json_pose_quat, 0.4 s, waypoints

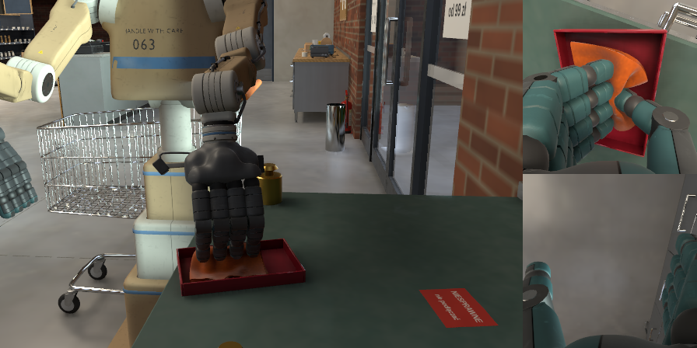R 662 -243 77, 0 0 -100, 0 100 0, 156, tips 0 -96 181, 43 93 184, 14 93 184, -14 93 184, -43 93 184. L 779 288 40, 28 9 -95, -91 -29 -30, 0, tips 0 18 181, 43 -6 178, 14 -6 178, -14 -6 178, -43 -6 178. Camera 1566 424 401, -96 -9 -28, -9 100 -1
{"right": {"position": [0.662, -0.243, 0.077], "rotation": [0.001, 0.000, -1.000, 0.001], "gripper": 0.156, "thumb": [0.000, -0.096, 0.181], "index": [0.043, 0.093, 0.184], "middle": [0.014, 0.093, 0.184], "ring": [-0.014, 0.093, 0.184], "little": [-0.043, 0.093, 0.184]}, "left": {"position": [0.779, 0.288, 0.040], "rotation": [0.122, -0.798, 0.583, -0.089], "gripper": 0.000, "thumb": [0.000, 0.018, 0.181], "index": [0.043, -0.006, 0.178], "middle": [0.014, -0.006, 0.178], "ring": [-0.014, -0.006, 0.178], "little": [-0.043, -0.006, 0.178]}}

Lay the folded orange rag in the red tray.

{"right": {"position": [0.662, -0.242, 0.077]}, "left": {"position": [0.781, 0.289, 0.040], "rotation": [0.117, -0.799, 0.583, -0.091], "thumb": [0.000, -0.005, 0.171], "index": [0.043, 0.003, 0.174], "middle": [0.014, 0.003, 0.174], "ring": [-0.014, 0.003, 0.174], "little": [-0.043, 0.003, 0.174]}}
